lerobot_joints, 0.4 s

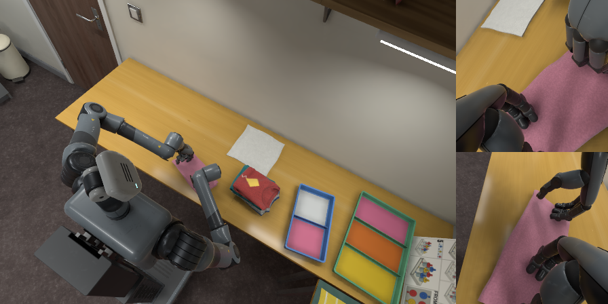R joints 15 29 -46 113 30 -81 -4, 437 -61 852, -13 -28 -95, 49 81 -30, 44, tips 17 16 124, 26 77 125, 6 77 124, -15 78 121. L joints 59 57 -92 112 46 -56 62, 485 116 853, -30 16 -94, -88 34 34, 43, tips 17 -17 123, 26 -76 124, 6 -77 124, -15 -77 121. Torso joints 738. Base. Camera -24 -319 2115, 48 18 -86, 52 -85 11
{"right_j1.pos": 14.9, "right_j2.pos": 28.5, "right_j3.pos": -45.7, "right_j4.pos": 113.3, "right_j5.pos": 30.2, "right_j6.pos": -81.2, "right_j7.pos": -4.0, "right_grip.pos": 46, "right_thumb_x.pos": 16.9, "right_thumb_y.pos": 16.3, "right_thumb_z.pos": 123.6, "right_index_x.pos": 26.3, "right_index_y.pos": 77.2, "right_index_z.pos": 124.6, "right_middle_x.pos": 5.6, "right_middle_y.pos": 77.0, "right_middle_z.pos": 124.3, "right_ring_x.pos": -15.4, "right_ring_y.pos": 78.1, "right_ring_z.pos": 121.4, "left_j1.pos": 59.3, "left_j2.pos": 56.5, "left_j3.pos": -91.8, "left_j4.pos": 112.5, "left_j5.pos": 46.2, "left_j6.pos": -56.0, "left_j7.pos": 61.6, "left_grip.pos": 45, "left_thumb_x.pos": 16.7, "left_thumb_y.pos": -17.2, "left_thumb_z.pos": 123.2, "left_index_x.pos": 26.2, "left_index_y.pos": -76.3, "left_index_z.pos": 124.3, "left_middle_x.pos": 5.6, "left_middle_y.pos": -76.9, "left_middle_z.pos": 124.0, "left_ring_x.pos": -15.3, "left_ring_y.pos": -77.0, "left_ring_z.pos": 121.1, "t1.pos": 737.8, "forward.pos": 0.0, "left.pos": 0.0, "turn_left.pos": 0.0}

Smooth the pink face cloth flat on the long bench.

{"right_j1.pos": 10.7, "right_j2.pos": 25.0, "right_j3.pos": -48.0, "right_j4.pos": 115.6, "right_j5.pos": 19.8, "right_j6.pos": -84.1, "right_j7.pos": 10.0, "right_grip.pos": 46, "right_thumb_x.pos": 17.0, "right_thumb_y.pos": 15.9, "right_thumb_z.pos": 123.6, "right_index_x.pos": 26.2, "right_index_y.pos": 77.6, "right_index_z.pos": 124.9, "right_middle_x.pos": 5.6, "right_middle_y.pos": 77.5, "right_middle_z.pos": 124.3, "right_ring_x.pos": -15.4, "right_ring_y.pos": 77.9, "right_ring_z.pos": 121.3, "left_j1.pos": 61.8, "left_j2.pos": 56.0, "left_j3.pos": -92.9, "left_j4.pos": 109.6, "left_j5.pos": 51.7, "left_j6.pos": -50.7, "left_j7.pos": 46.2, "left_grip.pos": 45, "left_thumb_x.pos": 16.8, "left_thumb_y.pos": -17.0, "left_thumb_z.pos": 123.2, "left_index_x.pos": 26.0, "left_index_y.pos": -76.7, "left_index_z.pos": 124.3, "left_middle_x.pos": 5.6, "left_middle_y.pos": -77.1, "left_middle_z.pos": 124.0, "left_ring_x.pos": -15.2, "left_ring_y.pos": -77.1, "left_ring_z.pos": 121.2, "t1.pos": 737.8, "forward.pos": 0.0, "left.pos": 0.0, "turn_left.pos": 0.0}
